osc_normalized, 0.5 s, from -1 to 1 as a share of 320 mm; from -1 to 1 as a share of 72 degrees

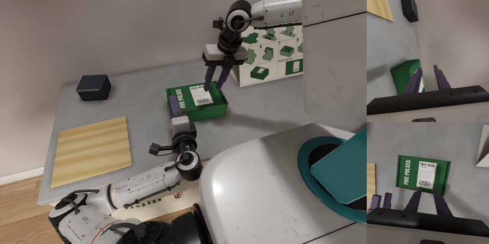R 525 -50 164, 12 14 -98, -7 -99 -14, 40. L 488 113 158, 99 -8 -14, 14 -1 99, 40. Base. Camera 43 195 624, 60 -16 -78, -29 -96 -3

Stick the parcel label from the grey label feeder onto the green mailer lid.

[-0.053, -0.284, 0.160, -0.002, 0.001, 0.000, 0.38, 0.000, 0.000, 0.000, 0.000, 0.000, 0.000, 0.37, 0.000, 0.000, 0.000]
